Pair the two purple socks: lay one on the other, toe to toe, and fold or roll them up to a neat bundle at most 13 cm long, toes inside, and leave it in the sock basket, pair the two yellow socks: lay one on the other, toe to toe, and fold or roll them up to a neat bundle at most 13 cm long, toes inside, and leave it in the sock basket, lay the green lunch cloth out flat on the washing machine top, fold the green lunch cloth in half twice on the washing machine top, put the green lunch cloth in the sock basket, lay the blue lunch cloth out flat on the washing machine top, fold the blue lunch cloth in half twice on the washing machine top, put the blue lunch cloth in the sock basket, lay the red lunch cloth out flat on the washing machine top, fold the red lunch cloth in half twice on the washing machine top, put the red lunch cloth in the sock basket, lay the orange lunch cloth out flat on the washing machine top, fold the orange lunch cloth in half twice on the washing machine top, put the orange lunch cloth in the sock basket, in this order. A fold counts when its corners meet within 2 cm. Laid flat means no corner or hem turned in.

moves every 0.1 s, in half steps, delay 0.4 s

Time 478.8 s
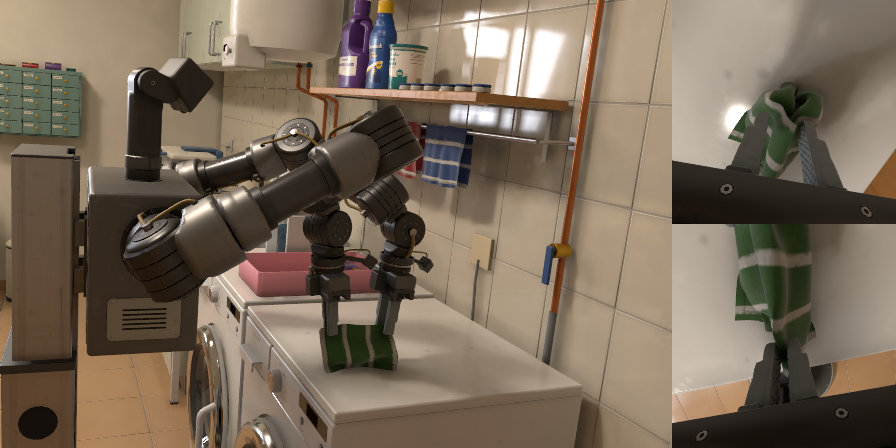C511 R507614566511599504536500407009e520515514 L535614575492600497537500407033e484525607

R502504492 L494462518
R504506486e502498490 L492464518500500500504
R506508482 L492470518
R506508482 L492478518
R506510480 L490490518500498502500
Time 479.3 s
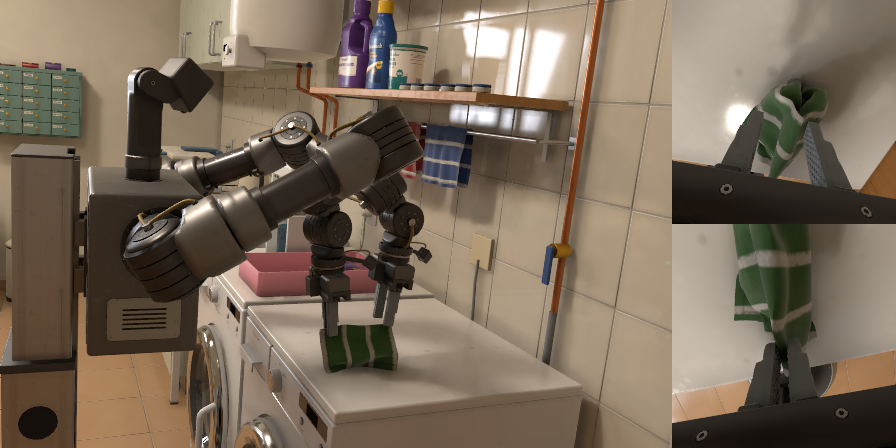C511 R507615565511599504536500407009e521515513 L534608578492600497536500407040e482520610

R508510478 L490496518500496500500
R508510478 L490500518500492500500
R508510480 L486502516498490500500
R508510480502500500500 L484502518498486500500
R508512480504500502500 L480502518498482498500
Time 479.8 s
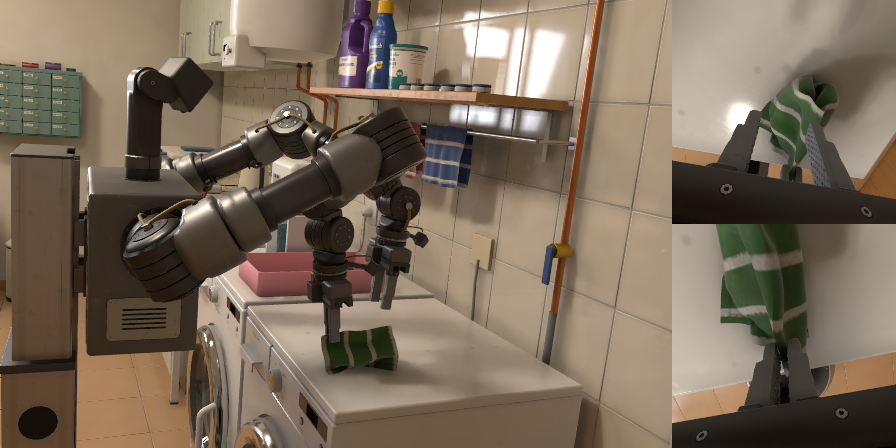C511 R509617561511599504536500407009e523516509 L531602582492600497537500407044e480516615

R508514478506500502500 L480502518498478498500
R508516478508500504500 L478504516498476498500
R508518478510500504500 L478504516496474498500
R508518478512500504500 L476504516496472498500
R506516480512500504500 L474504516496470500500
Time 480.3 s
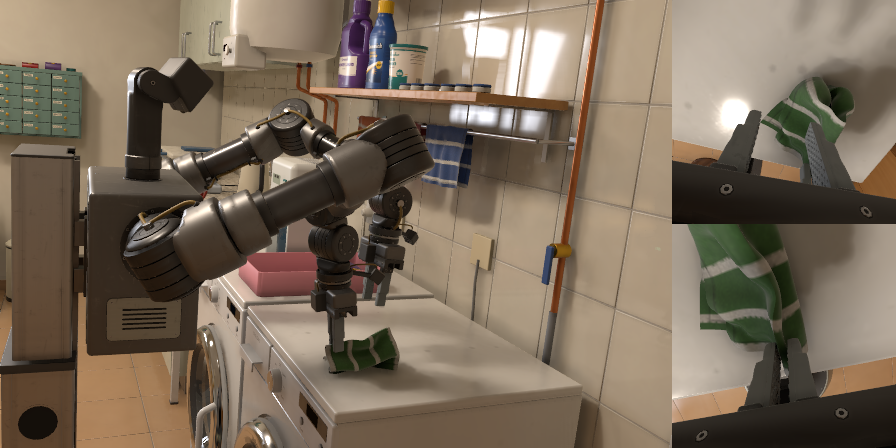C511 R511620556510599506536502407009e526519503 L528603587494600494548498412044e478515625

R506514482512500504500 L474504516496470500500e486500546
R506512486510500504500 L474504516496470498500
R504510488510500504500 L474502516498470498500
R504508492 L474504516496468498500
R502506494506500502500 L476504514496468498500
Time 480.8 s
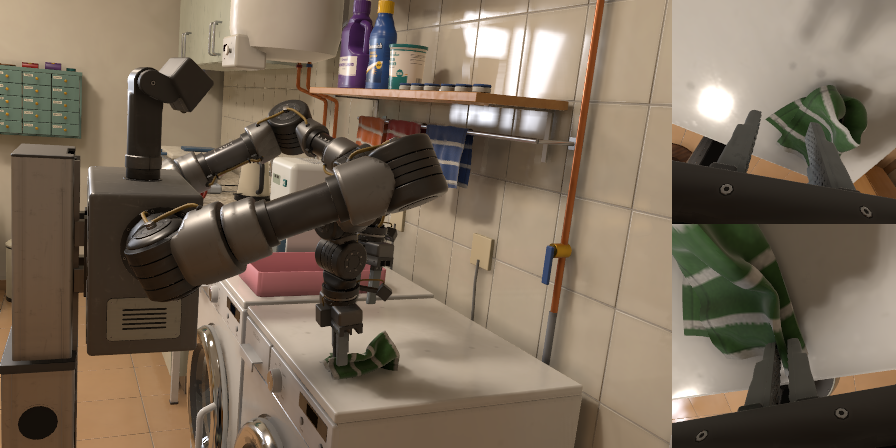C511 R513624550507599515536512407009e530526489 L522604591497599490568495427044e476516638

R500506498504500502500 L476504514496470498500
R500504498504500502500 L478504512498472498500
R502504496504500502500 L478504512498474498500
R502504496504500502500 L480504510496476500500
R502504496504500502500 L482502508496478500500
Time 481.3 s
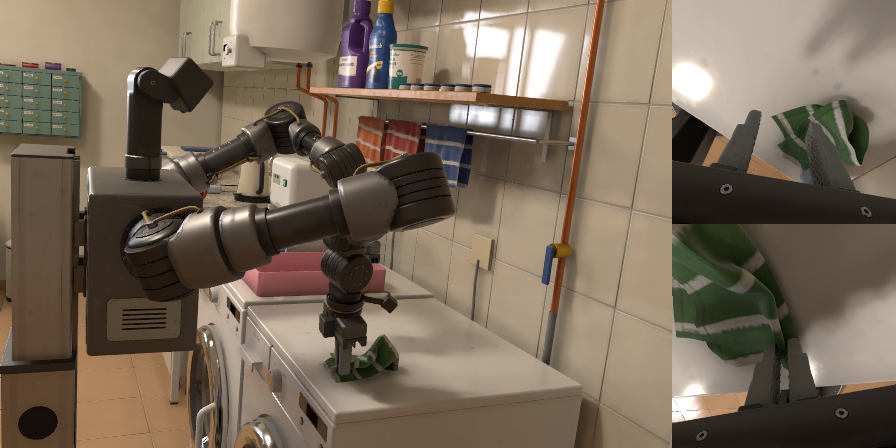C511 R514626548505597522536519408009e531530482 L516605595502599487585491448044e472518649

L484502508498480500500
R500502498502500500500 L488502508498484498500
R500502498502500500500 L490502506498486498500
L492502504498490500500
R500502500502500500500 L496500502500494500500
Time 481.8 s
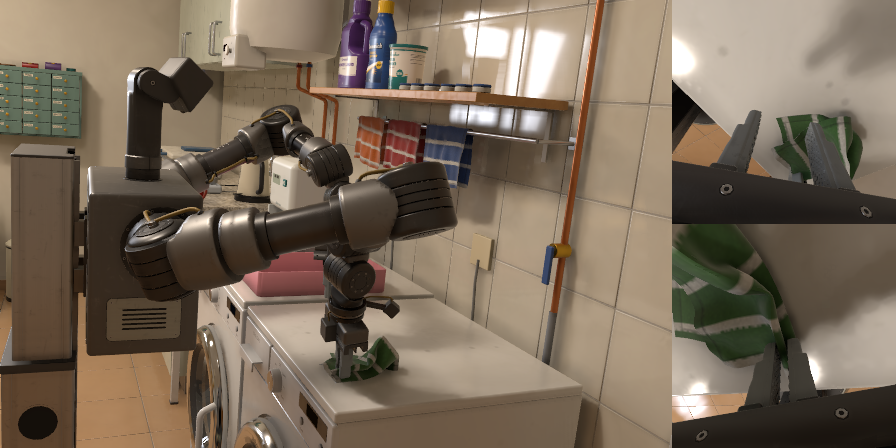C511 R514627547503597525535523409009e531533478 L511605597507599485594489468044e470519656

L498500500
hold
hold
hold
L498502496500498500500
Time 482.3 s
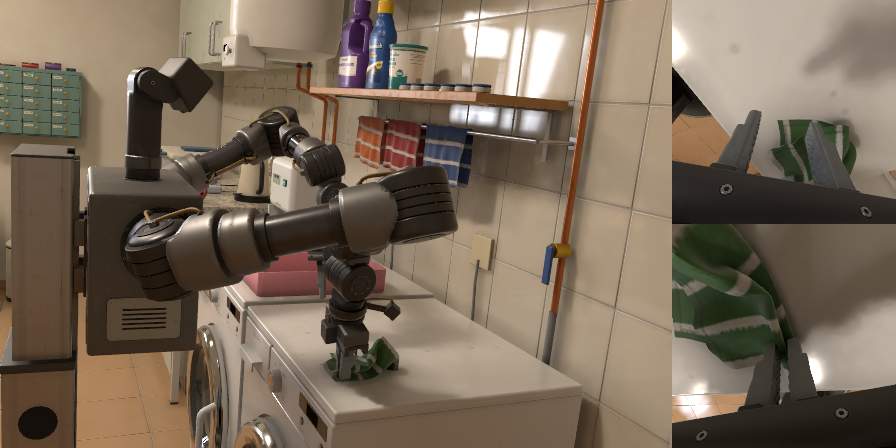C511 R514628547503596526535524409009e531534477 L509606599509598485597488477044e468520658

R500500500502500502500 L498502492498496500497
R500500498504500502500 L496504484496492502500
R500500498506500502500e498504480 L496506476496490502500
R500500498508500502500e498506476 L494510468494486502500
R502500498508500504500 L494512464492484502497
R500500498510500504500 L494514460492482502500
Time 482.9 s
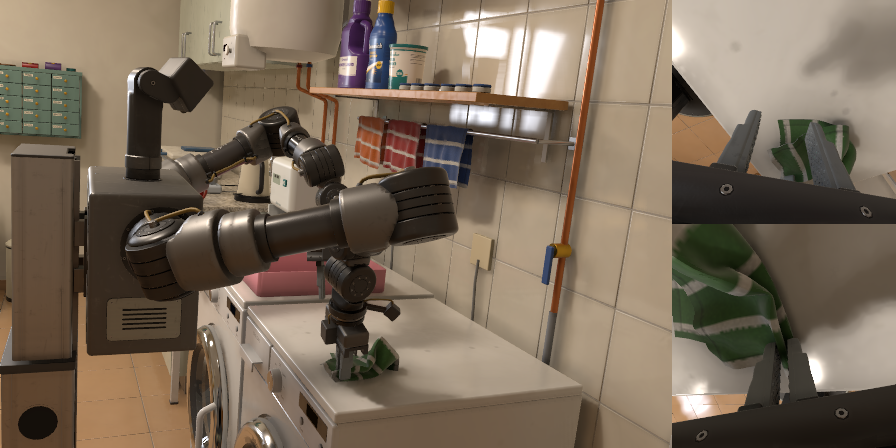C511 R514628547502596527535525410009e531534475 L508606597509598485597488479041e469521658

R500502498510500504500 L494516456492482502500e516512482
R500502498510500504500 L492518452490480502500
R500500498510500504500 L492518450490478504497
R500500498510500504500 L494518452490478504500
R500500498510500504500 L496518454490480502500
